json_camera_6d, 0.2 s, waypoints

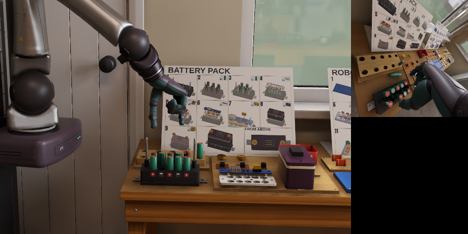R -20 13 1417, -1 99 15, 82 -8 57, 50, tips 15 3 124, 15 91 126, 6 44 74, -10 41 65, -22 39 59. Base. Camera 475, 1 -98 -22
{"arm": {"position": [-0.020, 0.013, 1.417], "rotation": [-0.578, -0.123, 0.807, 0.816, -0.078, 0.573], "gripper": 0.050, "thumb": [0.015, 0.003, 0.124], "index": [0.015, 0.091, 0.126], "middle": [0.006, 0.044, 0.074], "ring": [-0.010, 0.041, 0.065], "little": [-0.022, 0.039, 0.059]}, "base": [0.000, 0.000, 0.000]}

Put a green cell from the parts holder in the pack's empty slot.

{"arm": {"position": [-0.009, 0.020, 1.432], "rotation": [-0.404, -0.094, 0.910, 0.915, -0.033, 0.403], "gripper": 0.050, "thumb": [0.015, 0.002, 0.124], "index": [0.015, 0.091, 0.125], "middle": [0.006, 0.044, 0.074], "ring": [-0.010, 0.040, 0.066], "little": [-0.022, 0.039, 0.059]}, "base": [0.000, 0.000, 0.000]}
